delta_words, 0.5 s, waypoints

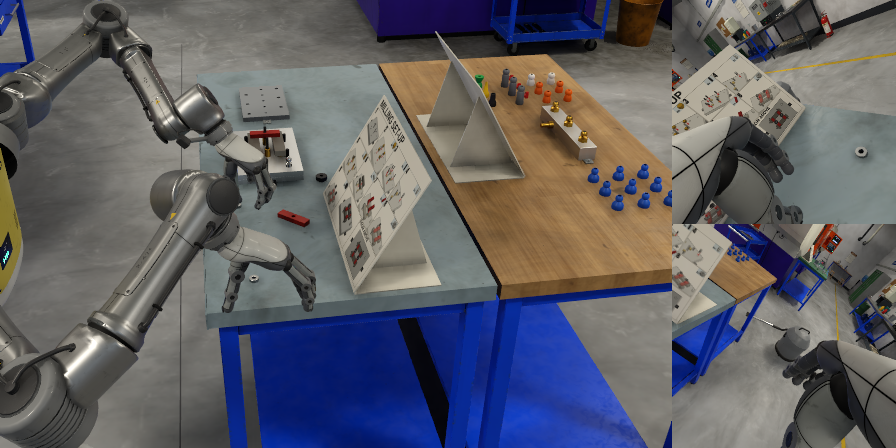R -106 775 986, 0 100 0, 99 0 16, 104, tips 9 -10 133, 25 112 135, 7 113 135, -11 113 131. L -190 906 1506, 3 100 -1, -95 3 32, 35, tips 14 -25 134, 25 -76 136, 7 -76 135, -11 -43 71. Base. Camera 1035, 0 54 84, 100 0 0

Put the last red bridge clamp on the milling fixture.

R near 1 L right 47 down 21 away 60 ccw 42 tipright 1 open 1t500501500i500500500m500501500r500500500 B500500500
